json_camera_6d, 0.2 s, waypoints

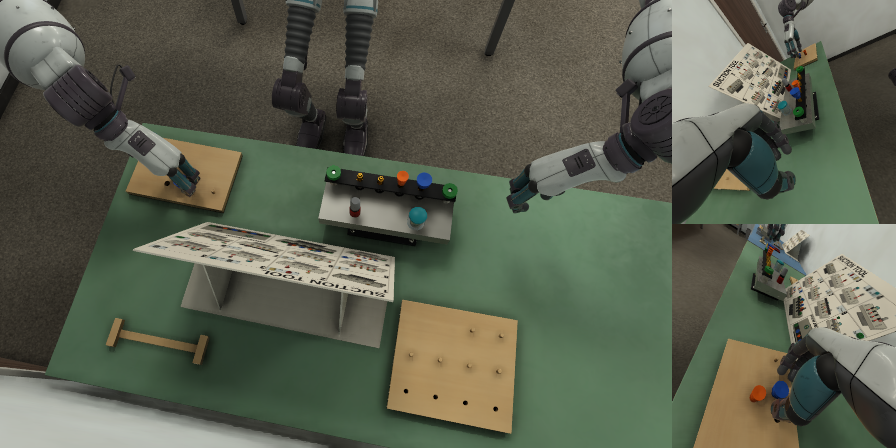R -346 -104 1027, 3 35 94, 81 54 -23, 43, tips 22 27 153, 34 89 155, 9 90 155. L 373 -52 881, 3 36 93, 97 -23 5, 29, tips 21 -33 153, 33 -82 155, 9 -83 154. Base. Camera 1772, -3 -36 -93
{"right": {"position": [-0.346, -0.104, 1.027], "rotation": [0.585, -0.765, 0.271, 0.811, 0.539, -0.228], "gripper": 0.043, "thumb": [0.022, 0.027, 0.153], "index": [0.034, 0.089, 0.155], "middle": [0.009, 0.090, 0.155]}, "left": {"position": [0.373, -0.052, 0.881], "rotation": [-0.238, -0.904, 0.356, 0.971, -0.234, 0.054], "gripper": 0.029, "thumb": [0.021, -0.033, 0.153], "index": [0.033, -0.082, 0.155], "middle": [0.009, -0.083, 0.154]}, "base": [0.000, 0.000, 0.000]}

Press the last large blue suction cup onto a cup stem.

{"right": {"position": [-0.347, -0.101, 1.035], "rotation": [0.585, -0.764, 0.272, 0.810, 0.540, -0.228], "gripper": 0.043, "thumb": [0.022, 0.026, 0.154], "index": [0.034, 0.090, 0.155], "middle": [0.009, 0.090, 0.154]}, "left": {"position": [0.372, -0.052, 0.881], "rotation": [-0.238, -0.904, 0.356, 0.971, -0.234, 0.054], "gripper": 0.029, "thumb": [0.022, -0.033, 0.153], "index": [0.033, -0.082, 0.155], "middle": [0.009, -0.083, 0.154]}, "base": [0.000, 0.000, 0.000]}
